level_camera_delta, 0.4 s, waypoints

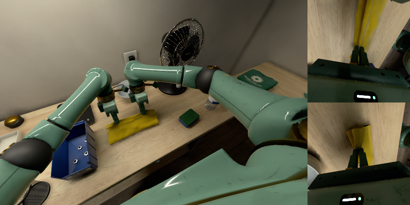R -56 490 353, 12 96 -26, 41 -29 -87, 7. L -176 482 295, 13 96 -26, 41 -29 -86, 4. Base. Head -25 50. Camera 554, 0 77 64, 100 0 0

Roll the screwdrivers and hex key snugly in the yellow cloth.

R500485501504500501499 L499485501503501501496 B500500500
